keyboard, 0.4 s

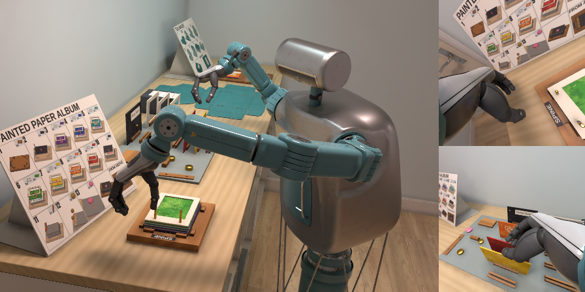R -9 537 1863, -4 77 -64, -98 10 18, 15, tips 15 32 124, 21 61 126, 4 62 126. L -135 595 1139, 20 98 0, 98 -20 1, 50, tips 15 -14 124, 21 -79 125, 4 -79 125. Base. Camera 717, 3 35 93, 100 -9 0

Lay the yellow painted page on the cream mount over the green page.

R> d9 f37 w37 q1 j5 x1 L> x1
